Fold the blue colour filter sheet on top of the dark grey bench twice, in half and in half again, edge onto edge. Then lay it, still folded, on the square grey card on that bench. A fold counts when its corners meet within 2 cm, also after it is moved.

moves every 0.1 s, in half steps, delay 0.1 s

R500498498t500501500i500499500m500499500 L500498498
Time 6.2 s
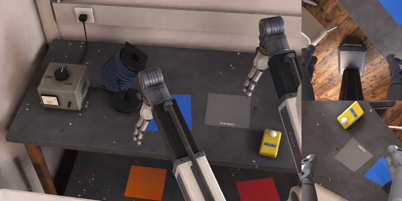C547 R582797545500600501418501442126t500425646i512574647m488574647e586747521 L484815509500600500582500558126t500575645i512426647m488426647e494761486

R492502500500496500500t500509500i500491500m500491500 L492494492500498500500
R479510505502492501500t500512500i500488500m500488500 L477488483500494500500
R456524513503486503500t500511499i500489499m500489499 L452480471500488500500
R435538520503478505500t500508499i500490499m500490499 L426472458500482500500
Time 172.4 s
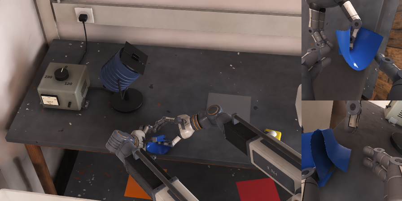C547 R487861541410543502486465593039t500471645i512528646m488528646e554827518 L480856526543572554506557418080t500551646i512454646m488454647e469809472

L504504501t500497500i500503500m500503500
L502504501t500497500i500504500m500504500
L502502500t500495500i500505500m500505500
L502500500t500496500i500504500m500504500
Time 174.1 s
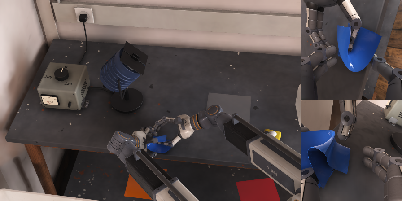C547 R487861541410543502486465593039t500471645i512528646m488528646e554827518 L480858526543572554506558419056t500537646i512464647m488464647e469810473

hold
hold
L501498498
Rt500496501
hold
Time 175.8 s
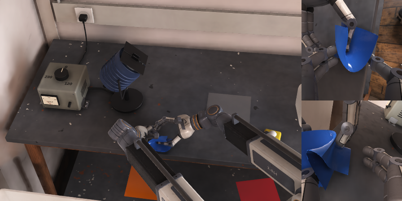C547 R487861541410543502486465593039t500471646i512528646m488528646e554827518 L481858526542583537493544410048t500532645i512467647m488467647e470805483

Lt500499500i500502500m500502500
Lt500496499i500503499m500503499
hold
hold
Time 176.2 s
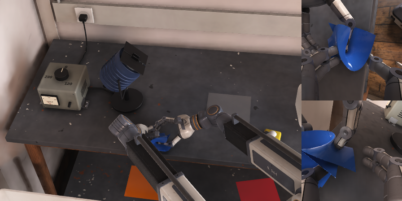C547 R487861541410543502486465593040t500471645i512528646m488528646e554828518 L481858526541585534491541409042t500529645i512470646m488470646e470804484

Lt500498500i500502500m500502500
hold
L500496498
Lt500498500i500502500m500502500
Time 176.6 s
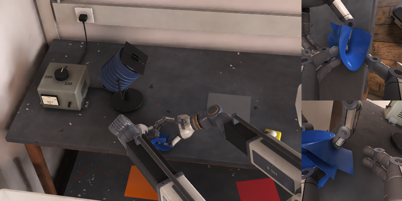C547 R487861541410543502486465593040t500471645i512528646m488528646e554828518 L481858526541585534491541409037t500527645i512472646m488472646e470804484

L499496496
L501496496t500498500i500502500
L501496496i500502500m500502500
Rt500497501 Lt500498500
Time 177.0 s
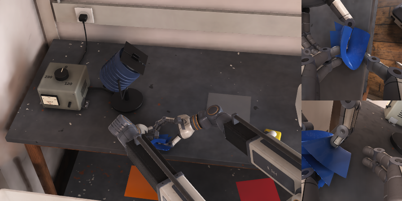C547 R487861541410543502486465593040t500471645i512528646m488528646e554828518 L481858526541585534491541409034t500525645i512474646m488474646e470804484

L500496498i500502500
L500496498m500502500
Lt500498500i500502500
hold
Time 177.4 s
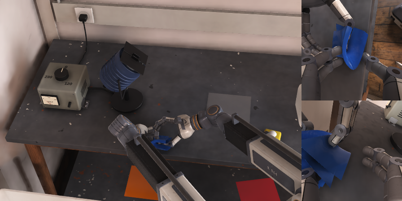C547 R487861541410543502486465593040t500471645i512528646m488528646e554827518 L481858526541585534491541409030t500523645i512476646m488476646e470804484

Lm500501500
Lt500499500i500502500m500502500
Lt500499500
hold
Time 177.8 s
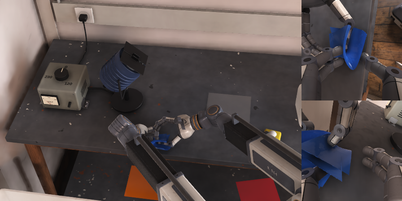C547 R487861541410543502486465593040t500471645i512528646m488528646e554827518 L481858526541585534491541409026t500522645i512478646m488478646e470804484

Lt500498500i500501500m500501500
Li500501500m500501500
hold
Lt500499500i500502500m500501500
